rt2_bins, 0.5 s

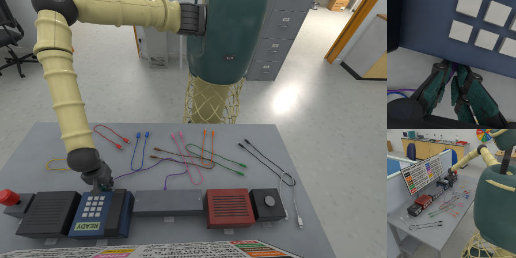R 734 -542 863, 0 0 -100, 0 -100 0, 11. Base. Camera 1025 -234 1593, -64 7 -77, 3 100 6

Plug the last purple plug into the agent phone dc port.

0 132 128 128 128 128 128 255 128 128 128
